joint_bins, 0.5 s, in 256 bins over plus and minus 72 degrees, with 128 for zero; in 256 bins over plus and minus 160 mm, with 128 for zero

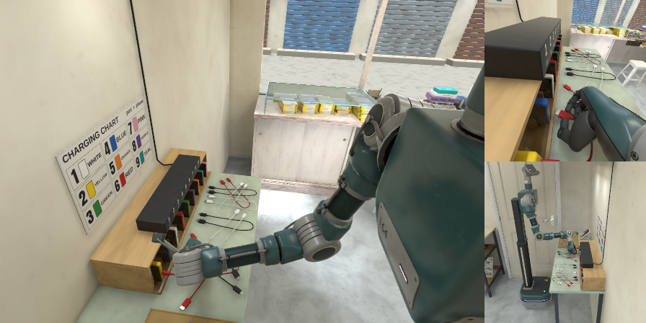R joints 11 8 -22 80 -35 -90 139, 524 -232 21, 49 -14 -86, -29 -96 0, 3, tips 18 36 106, 18 63 107, 6 45 63, -10 42 56, -22 42 51. Torso joints 904. Base. Camera 291 279 731, 9 -84 -54, -99 -12 3

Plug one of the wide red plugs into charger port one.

126 131 127 138 130 121 124 0 128 128 128 128 128 128 128 128 128 128 128 128 128 128 128 128 128 128 128
